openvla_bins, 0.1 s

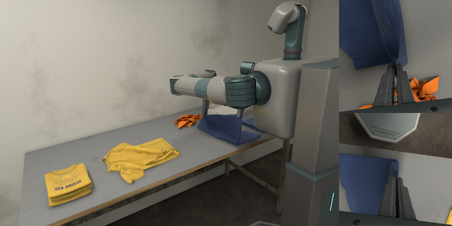R 393 13 1312, -10 96 25, -87 4 -49, 3. L 234 8 1572, -9 96 25, -87 5 -49, 6. Base. Camera 665, -8 -94 -34

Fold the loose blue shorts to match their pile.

138 130 134 127 127 130 0 133 128 132 126 127 130 14 128 128 128
